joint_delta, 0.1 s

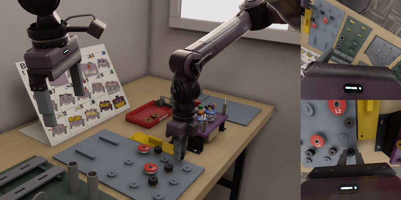R joints 84 22 -115 89 -63 -5 -22, 458 -84 34, 0 0 -100, -1 -100 0, 24. L joints 132 43 -137 90 -71 37 152, 524 287 304, -4 -14 -99, -36 92 -12, 110. Torso joints 847. Base. Camera 85 652 541, 51 -77 -38, -82 -57 3

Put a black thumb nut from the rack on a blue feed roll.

R540517518542464520493495 L500501500501500500500500 B500500500
